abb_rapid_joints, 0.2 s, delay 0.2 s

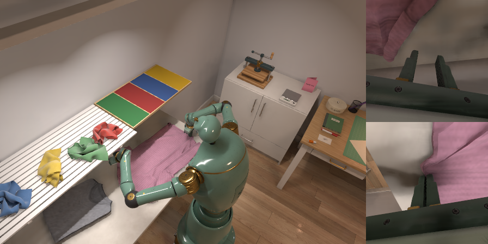R joints 83 62 -83 127 110 -115 -77, 417 -285 804, 0 -14 -99, 1 99 -14, 2. L joints 77 50 -64 97 73 -83 -131, 662 288 863, 59 -1 -81, 29 94 20, 33. Torso joints 215. Base. Camera -226 936 2302, 36 -61 -70, -82 -57 8
T_ROB_R: MoveAbsJ [83.3,62.0,-83.4,126.6,110.1,-114.8,-76.9], vmax, fine, tool0;
T_ROB_R: g_MoveTo 1.8;
T_ROB_L: MoveAbsJ [77.4,50.0,-64.3,97.3,73.1,-83.0,-131.1], vmax, fine, tool0;
T_ROB_L: g_MoveTo 32.9;
Set_torso [215.4];
Set_base [0.0,0.0,0.0];

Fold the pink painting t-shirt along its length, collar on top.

T_ROB_R: MoveAbsJ [83.3,62.3,-83.4,126.6,110.0,-114.9,-77.2], vmax, fine, tool0;
T_ROB_R: g_MoveTo 1.2;
T_ROB_L: MoveAbsJ [77.7,49.4,-64.5,96.8,73.7,-83.5,-131.2], vmax, fine, tool0;
Set_base [0.2,0.0,0.0];
